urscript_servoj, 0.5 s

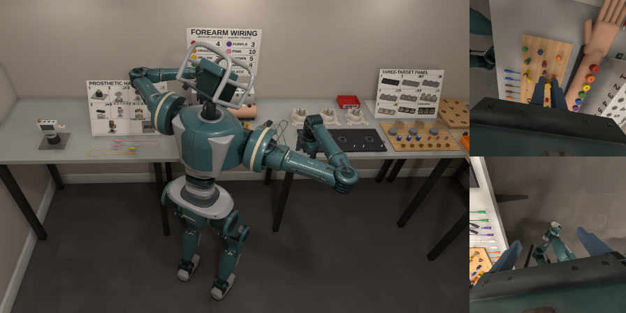R joints 103 91 -97 136 -86 94 -90, 290 -343 1023, 0 0 -100, -71 -70 0, 110. L joints 85 63 -86 115 -92 91 -8, 410 274 990, 1 0 -100, 86 50 0, 12. Torso joints 431. Base. Camera -877 -513 2120, 65 29 -71, 46 -89 6
servoj([1.7897, 1.5925, -1.6856, 2.3692, -1.4997, 1.6473, -1.5690]) # right
rq_move(0) # right
servoj([1.4865, 1.1035, -1.4952, 2.0050, -1.6081, 1.5810, -0.1434]) # left
rq_move(226) # left
set_torso([0.431])
set_base([0.000, 0.000, 0.0000])

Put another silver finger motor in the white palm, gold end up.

servoj([1.4882, 1.4457, -1.4443, 2.1310, -1.5558, 1.6122, -0.3578]) # left
rq_move(254) # left
